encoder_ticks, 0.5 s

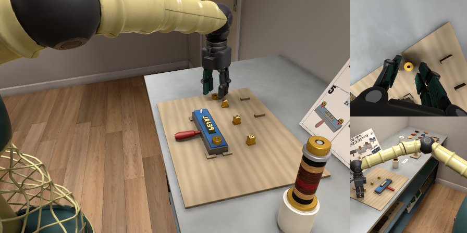R joints 106 3 62 67 116 73 5, 857 155 45, -1 0 -100, 78 -63 -1, 46. Torso joints 581. Camera 747 -606 468, -4 82 -57, 100 -1 -8
3252,2079,2757,2813,3372,2878,2109,46,581

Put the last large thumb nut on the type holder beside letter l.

3244,2077,2753,2811,3368,2870,2110,35,581
